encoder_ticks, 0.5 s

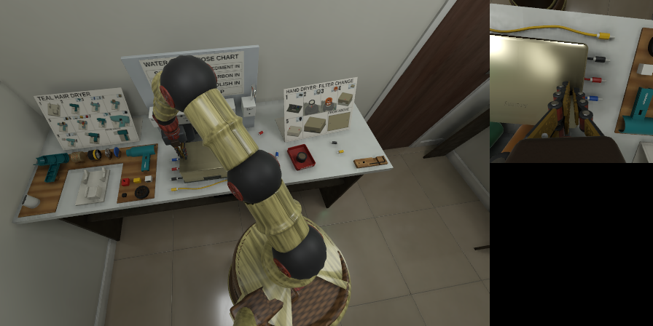R joints -10 48 2 93 0 38 -155, 674 120 131, 0 0 -100, 26 97 0, 4. Torso joints 418. Head -32 59. Camera 37 159 993, 44 -27 -86, -52 -85 0
1930,2592,2066,3104,2050,2476,287,4,418,1689,2718

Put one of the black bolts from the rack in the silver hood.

1933,2584,2084,3094,2049,2473,1011,0,418,1689,2718
